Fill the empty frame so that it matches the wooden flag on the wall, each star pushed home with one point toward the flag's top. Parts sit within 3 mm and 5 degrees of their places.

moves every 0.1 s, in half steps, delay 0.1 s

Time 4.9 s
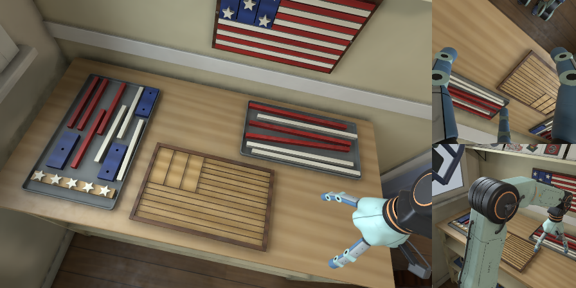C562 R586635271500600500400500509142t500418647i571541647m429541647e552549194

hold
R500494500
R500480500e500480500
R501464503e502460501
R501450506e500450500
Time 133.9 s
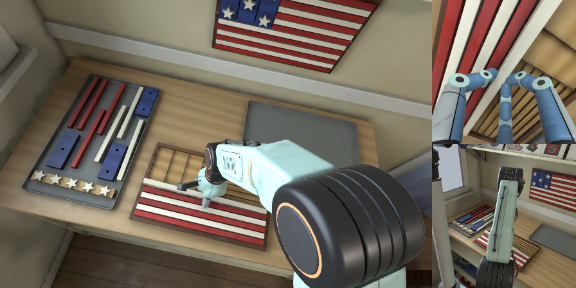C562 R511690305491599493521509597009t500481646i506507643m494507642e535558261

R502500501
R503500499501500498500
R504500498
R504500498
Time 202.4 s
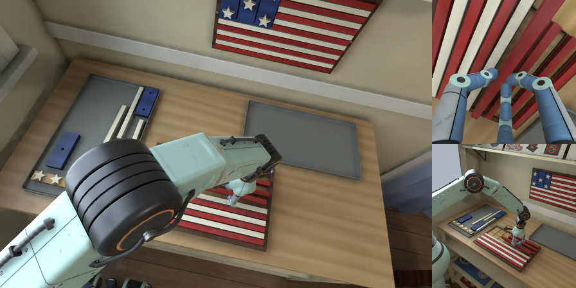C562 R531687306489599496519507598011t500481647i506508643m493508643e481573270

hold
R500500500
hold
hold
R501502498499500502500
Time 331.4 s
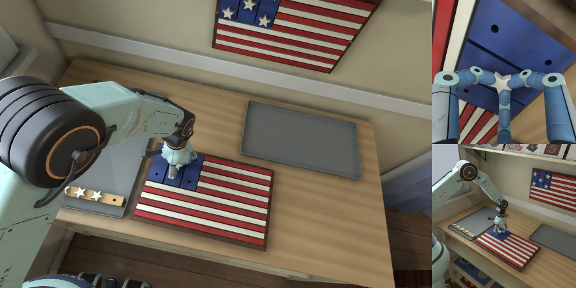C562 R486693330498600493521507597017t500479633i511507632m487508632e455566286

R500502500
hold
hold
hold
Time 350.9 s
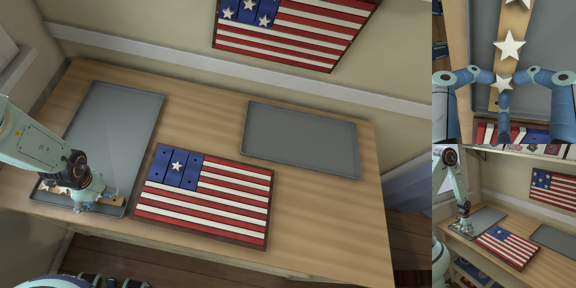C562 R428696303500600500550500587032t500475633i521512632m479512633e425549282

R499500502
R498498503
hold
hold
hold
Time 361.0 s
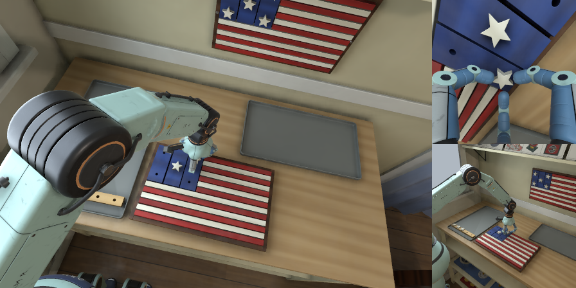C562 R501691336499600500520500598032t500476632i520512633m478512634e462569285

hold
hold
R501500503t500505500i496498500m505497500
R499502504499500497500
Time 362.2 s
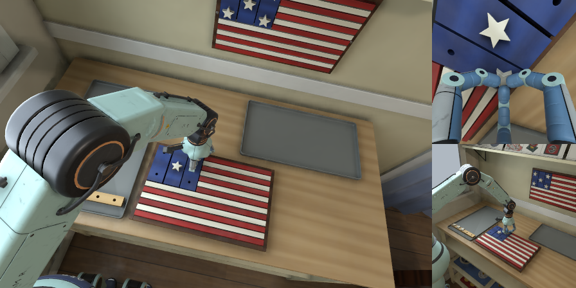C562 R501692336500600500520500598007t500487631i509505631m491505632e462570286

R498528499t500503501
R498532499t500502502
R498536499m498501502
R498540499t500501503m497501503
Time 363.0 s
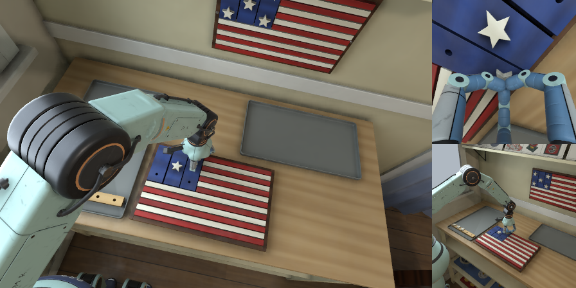C562 R502693336501600501520499598002t500495627i510506627m492506627e463572286

Rt500497503i498499502m502498502
Rt500500502i494497500m505496500
R497542498m506497500
R497532498
R497522498
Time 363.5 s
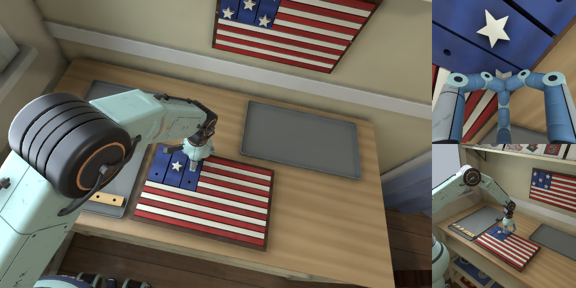C562 R502693337501600501520499598001t500493626i510504626m492504626e462572286

R497510498
R497502498t500502501i494498499
R497494498m506497498
R498490499t500503500i494497497m506496497
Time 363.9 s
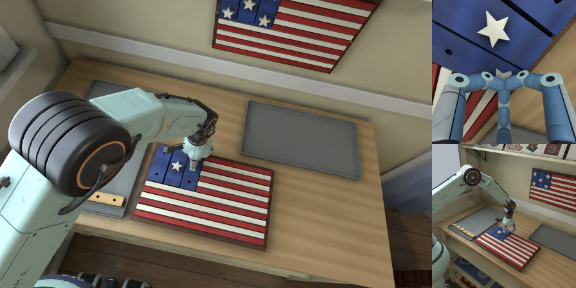C562 R501692336500600500520500598000t500494628i508504629m493504629e462571285

R500492500t500500504i499500503m501499503
Rt500501504i499500503
Rt500502502i498499502m502498502
Ri496498500m504497500
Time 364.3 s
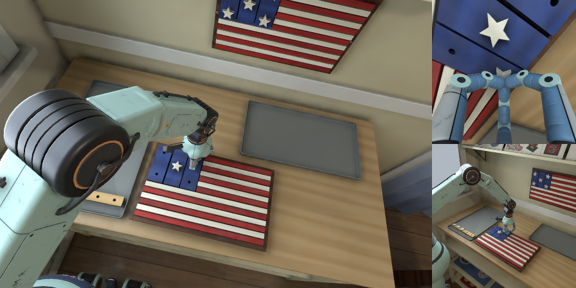C562 R501691336500600500520500598000t500494633i508504633m493505633e462570285

Rt500493499i503502499m496502499
Rt500482499i513508499m486508498
R501500498
Rm490506500
Rt500497500
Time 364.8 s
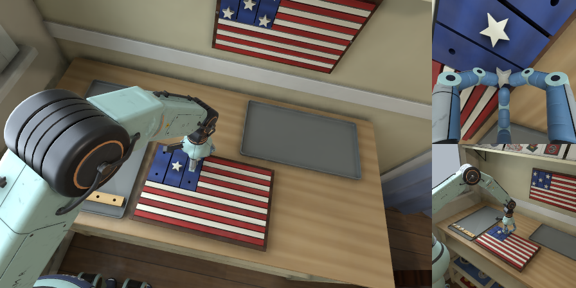C562 R501691336500600500520500598027t500477632i518511632m482511632e462570285

hold
hold
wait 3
R499506502500498500500
R499512504500496500500
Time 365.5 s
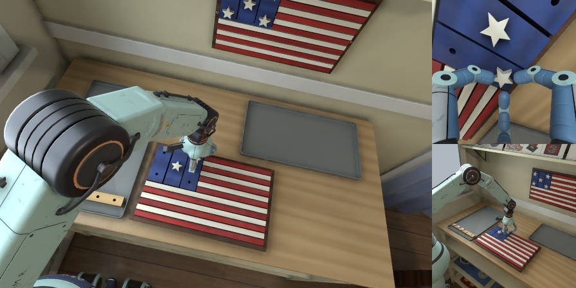C562 R501691336500600500520500598032t500476632i521512633m479512632e462570285

R501514503
R500512500
R498508499
R498506499
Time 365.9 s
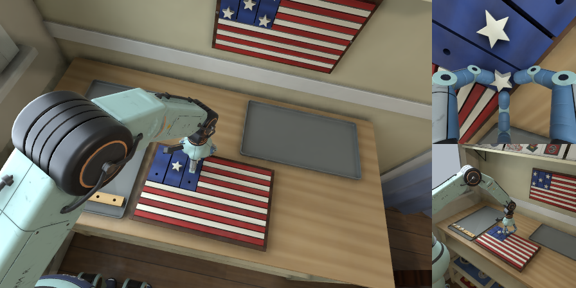C562 R501693337500600500519500598032t500476632i521512633m479512632e462572286

hold
hold
Rt500505500i496497500m504498500
hold
Rt500505500m504498500
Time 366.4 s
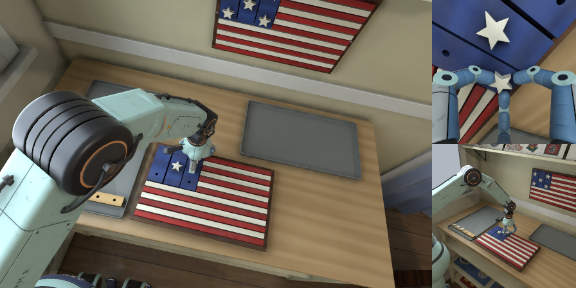C562 R501694337500600500519500598026t500479632i518510632m482511632e462572286

Rt500498500i496498500m504497500
Ri500501500m501499500
Rt500501499i498499499m502498499
hold
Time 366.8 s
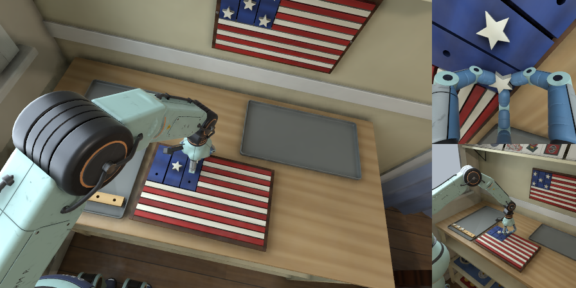C562 R501694337500600500519500598023t500478632i516510632m484509632e462572286

Rt500503499i498498499
R500498500i498498499m502499499
hold
R501496498t500503499
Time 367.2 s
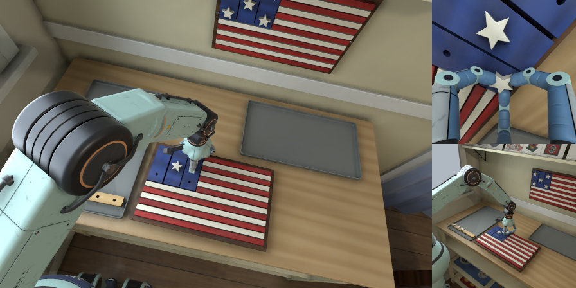C562 R501694337500600500519500598021t500479632i515509632m485509632e462572286

hold
R500498500
hold
hold
hold
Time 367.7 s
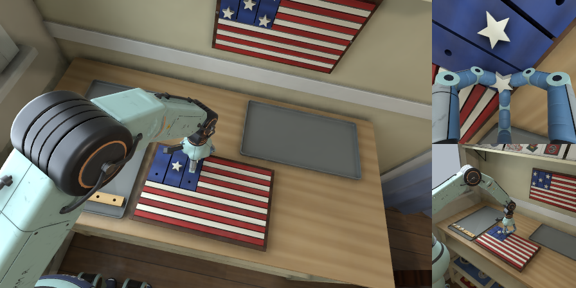C562 R501693337500600500519500598020t500480632i515509632m486510632e462571286

R500502500500506500500
R500504500500510500500
Rm500497499
R501504498500502500500
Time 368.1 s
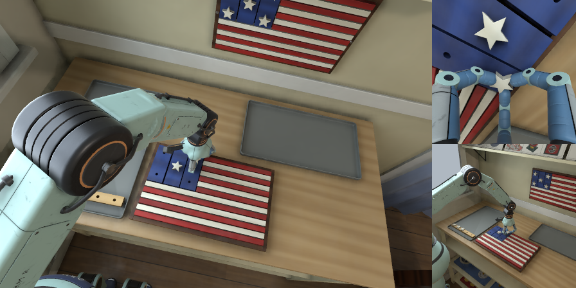C562 R501694337500600500523500597020t500480632i515509632m486510632e462572286

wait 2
Rt500502499i499499499m500498499
R500500500t500501500i500499500m500499500
Rt500499500i501501500m499501500
Rt500496500i503502500m497502500
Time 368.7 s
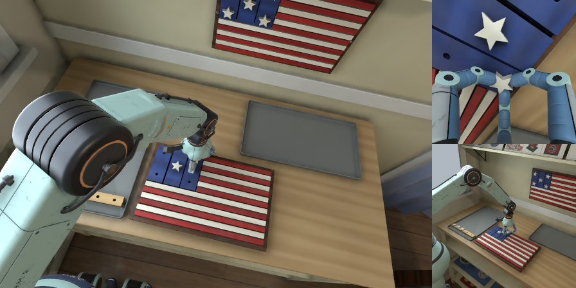C562 R501694336500600500523500597021t500480632i515509632m485510632e462572286

Rt500495500i504502500m496502500
hold
hold
hold
hold
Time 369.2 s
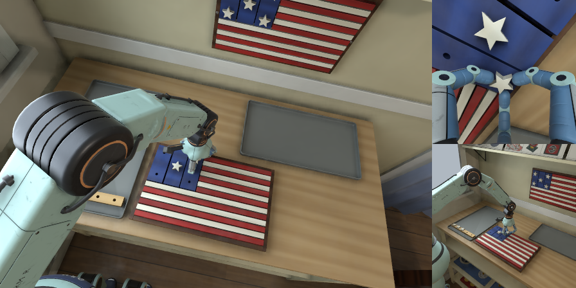C562 R501694336500600500523500597030t500475632i519512632m481512632e462572286

hold
R500498500
R500492500
R498488499t500501500i501500500m499501500
R499486497i502500500m498500500
R499486497
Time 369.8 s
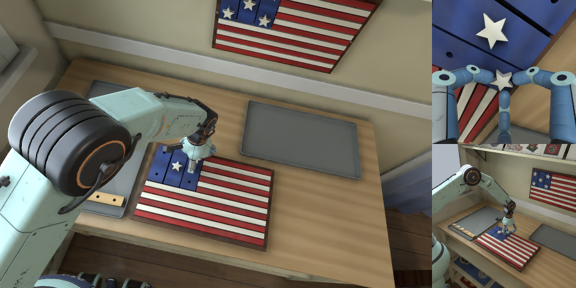C562 R501692336500600500523500597031t500475632i519511632m481512632e462570285

R501492498
hold
hold
hold
Rt500505500i496498500m504498500
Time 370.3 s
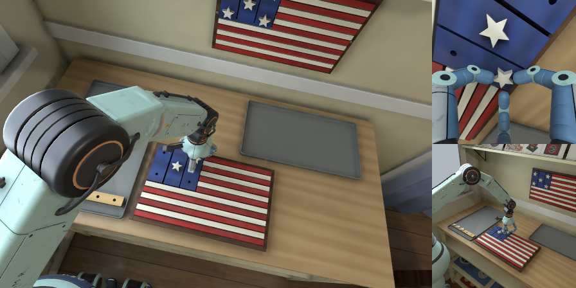C562 R501691336500600500523500597032t500476632i520512632m479512632e462570285

R500502500
Rt500505500
R500502500t500504500i496498500m504498500
R500504500m504498500
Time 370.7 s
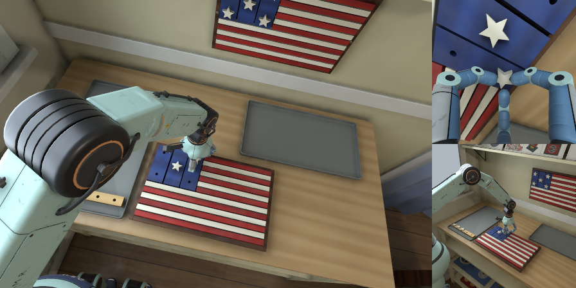C562 R501691336500600500523500597022t500481632i516509632m484510632e462570285

R500508500t500503500i496498500
R500510500t500504500i496498500m504498500
R498514499m504498501
R498518499t500503501i497498501m503498501
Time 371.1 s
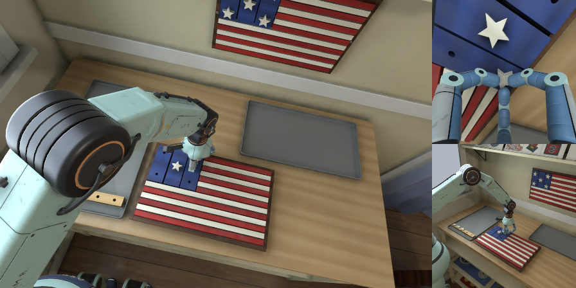C562 R501692336500600500523500597011t500486631i512507631m488507631e462570285

R498522499t500502501i497498501m503498501
R498528499t500502501i502501501m503498501
R498532499t500502502
R498532499
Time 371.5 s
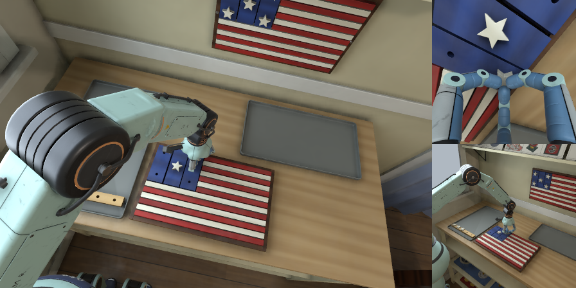C562 R501692336501600501523499597007t500488630i510506630m491506630e462571286

Rt500501503
Rt500500503i503502503m501499503
Rt500500504m498500504
Rt500497503i501501502m498500502
R498520499t500500501i497498500m502498500
R498512499t500502499i494496497m506495497
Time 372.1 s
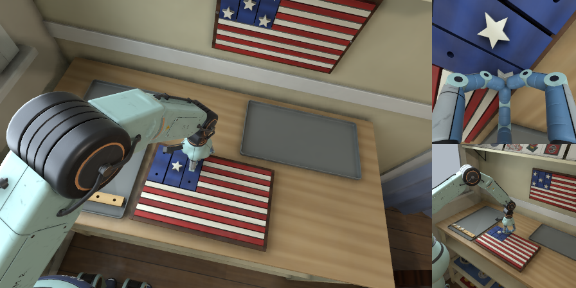C562 R501692336501600501523499597003t500492629i511507629m494505629e462571286

R498502499t500503499i493496497
R498494499m506495497
R498490499t500504499i494497497m507495496
R498490499t500505498
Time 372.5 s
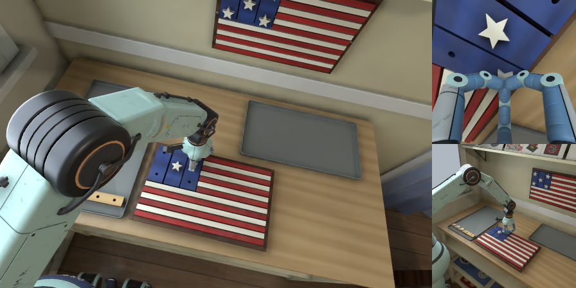C562 R501691336500600500523500597000t500492629i508504629m495503629e462570285

Rt500501503i500500504m501499503
Rt500502503i499500504
R500500500t500503502i498500503
Rt500504500i496498501m502498500
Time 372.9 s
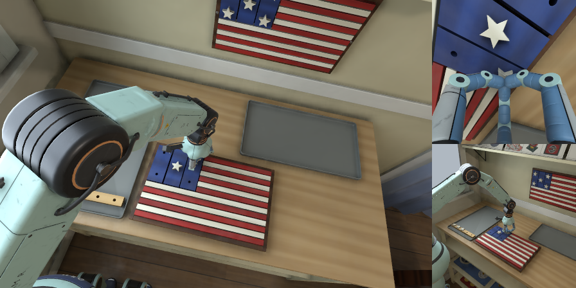C562 R501691336500600500523500597000t500493634i508505633m494504634e462569285

Rt500494499i503502499m494502499
Rt500483499i513508499m485508499
R500498500
R500496500t500489500
hold
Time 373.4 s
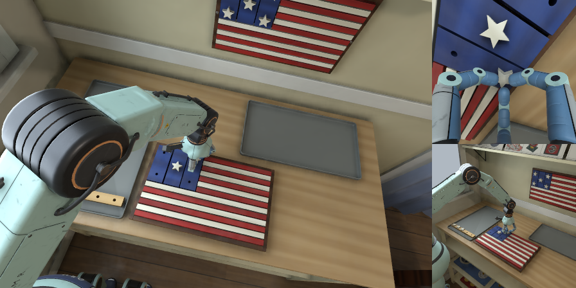C562 R501690336500600500523500597027t500478633i518511633m482511633e462569285

Ri502501500
hold
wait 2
R503506502
R504512505
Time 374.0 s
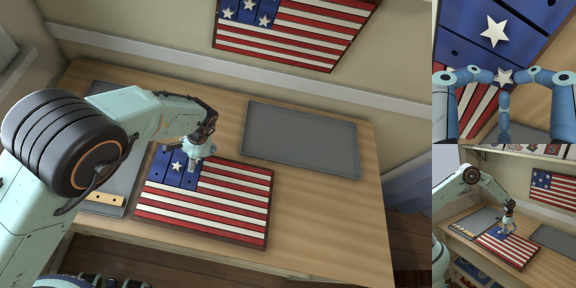C562 R501690336500600500523500597033t500475633i521512633m479512633e462569285

R502516504500498500500
R500518500
R500512500
R500506500
